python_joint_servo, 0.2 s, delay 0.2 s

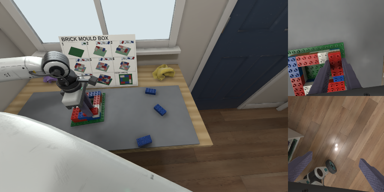R joints 88 108 -91 120 -91 87 -123, 271 -500 121, 0 0 -100, -71 -71 0, 128. L joints 68 91 -80 132 -99 80 -16, 301 370 76, 0 0 -100, -85 -53 0, 31. Torso joints 347. Base. Head 22 51. Camera 141 28 530, 58 24 -78, 38 -93 0
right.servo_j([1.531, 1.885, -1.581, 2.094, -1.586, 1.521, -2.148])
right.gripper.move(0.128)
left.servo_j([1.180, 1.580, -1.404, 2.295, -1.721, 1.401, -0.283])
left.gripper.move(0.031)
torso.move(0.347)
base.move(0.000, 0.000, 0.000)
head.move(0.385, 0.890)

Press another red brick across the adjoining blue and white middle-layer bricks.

right.servo_j([1.531, 1.886, -1.581, 2.095, -1.586, 1.521, -2.148])
left.servo_j([1.174, 1.592, -1.402, 2.297, -1.717, 1.395, -0.292])
left.gripper.move(0.000)
head.move(0.383, 0.890)
